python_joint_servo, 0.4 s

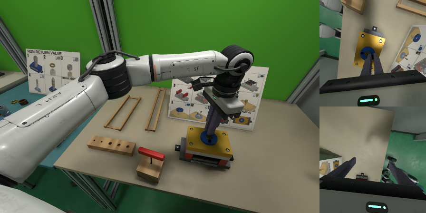R joints 113 56 -98 89 -77 101 -66, 481 -341 223, 0 0 -100, -99 -16 0, 128. L joints 92 3 -86 67 -89 94 -171, 510 -22 127, 0 -1 -100, 82 57 -1, 9. Torso joints 374. Base. Camera 149 32 503, 71 29 -64, 38 -93 0
right.servo_j([1.966, 0.979, -1.704, 1.559, -1.351, 1.769, -1.148])
right.gripper.move(0.128)
left.servo_j([1.612, 0.060, -1.509, 1.170, -1.552, 1.639, -2.991])
left.gripper.move(0.009)
torso.move(0.374)
base.move(0.000, 0.000, 0.000)

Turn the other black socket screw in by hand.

left.servo_j([1.615, 0.053, -1.514, 1.161, -1.549, 1.645, -2.642])
left.gripper.move(0.024)
